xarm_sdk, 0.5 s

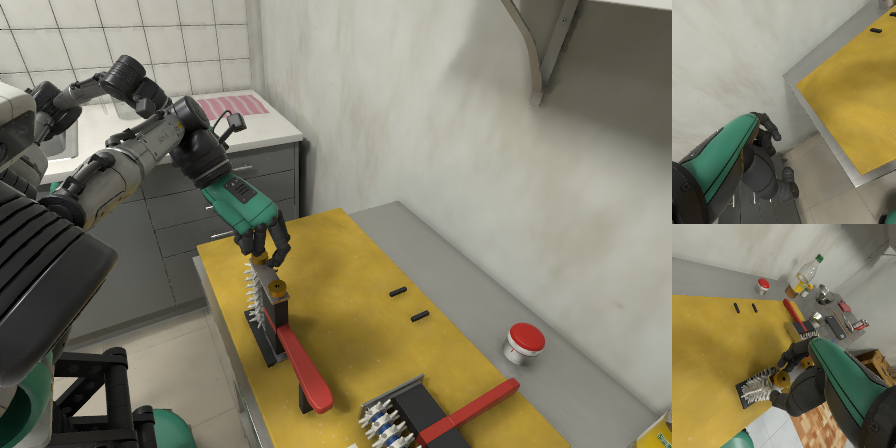R 431 -120 218, 0 0 -100, 60 -80 0, 37, tips 15 21 124, 24 73 125, 6 73 125, -10 42 59, -22 40 54. L 417 219 210, 0 0 -100, -100 0 0, 28, tips 16 -17 107, 16 -77 107, 6 -44 74, -10 -40 66, -22 -39 60. Base. Camera 299 -564 613, 42 69 -59, 87 -49 6
right.set_servo_cartesian([430.9, -119.6, 217.9, -179.9, 0.2, 36.9])
right.set_gripper_position(327)
right.move_thumb(15.0, 20.9, 124.1)
right.move_index(23.7, 72.6, 125.3)
right.move_middle(6.0, 73.1, 125.0)
right.move_ring(-9.9, 41.5, 58.9)
right.move_little(-21.7, 40.1, 53.8)
left.set_servo_cartesian([416.8, 219.3, 209.6, -179.9, -0.2, -90.1])
left.set_gripper_position(246)
left.move_thumb(15.6, -17.4, 106.7)
left.move_index(16.2, -76.7, 107.4)
left.move_middle(6.3, -43.7, 74.2)
left.move_ring(-9.6, -39.8, 65.9)
left.move_little(-21.6, -38.6, 59.9)
base.move(0.0, 0.0, 0.0)

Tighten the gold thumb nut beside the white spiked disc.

right.set_servo_cartesian([429.0, -117.6, 218.7, -179.5, 0.0, 105.3])
right.set_gripper_position(336)
right.move_thumb(15.0, 20.6, 124.1)
right.move_index(24.0, 73.5, 124.8)
right.move_middle(6.0, 72.6, 125.0)
right.move_ring(-9.9, 40.8, 64.6)
right.move_little(-20.7, 38.8, 59.1)
left.set_servo_cartesian([417.1, 218.9, 209.7, -179.9, -0.1, -90.1])
left.set_gripper_position(245)
left.move_thumb(16.1, -17.9, 106.8)
left.move_index(16.2, -75.9, 107.8)
left.move_middle(6.3, -43.7, 74.0)
left.move_ring(-9.7, -40.2, 65.1)
left.move_little(-21.5, -38.6, 59.9)
base.move(0.1, 0.0, 0.0)
